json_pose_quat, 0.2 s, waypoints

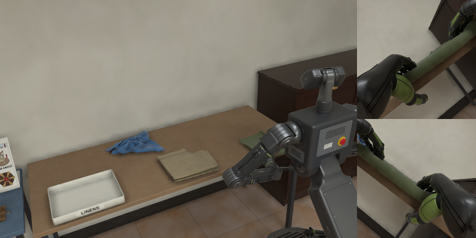R 353 -124 -6, 71 26 -65, 61 22 76, 65, tips 15 7 124, 21 87 125, 4 87 126, -13 87 122, -28 89 109. L 352 48 -6, 71 -25 -66, -62 23 -75, 65, tips 15 -7 125, 21 -87 126, 4 -87 126, -12 -88 122, -27 -89 109. Base. Camera -1020 1164 1166, 82 -34 -45, -41 -91 -6
{"right": {"position": [0.353, -0.124, -0.006], "rotation": [0.238, 0.521, 0.745, 0.341], "gripper": 0.065, "thumb": [0.015, 0.007, 0.124], "index": [0.021, 0.087, 0.125], "middle": [0.004, 0.087, 0.126], "ring": [-0.013, 0.087, 0.122], "little": [-0.028, 0.089, 0.109]}, "left": {"position": [0.352, 0.048, -0.006], "rotation": [0.239, -0.523, 0.745, -0.338], "gripper": 0.065, "thumb": [0.015, -0.007, 0.125], "index": [0.021, -0.087, 0.126], "middle": [0.004, -0.087, 0.126], "ring": [-0.012, -0.088, 0.122], "little": [-0.027, -0.089, 0.109]}, "base": [0.000, 0.000, 0.000]}

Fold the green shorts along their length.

{"right": {"position": [0.341, -0.123, -0.009], "rotation": [0.247, 0.517, 0.740, 0.352]}, "left": {"position": [0.341, 0.047, -0.008], "rotation": [0.248, -0.519, 0.740, -0.350], "gripper": 0.064, "index": [0.021, -0.086, 0.126], "middle": [0.005, -0.087, 0.126], "little": [-0.027, -0.089, 0.110]}}
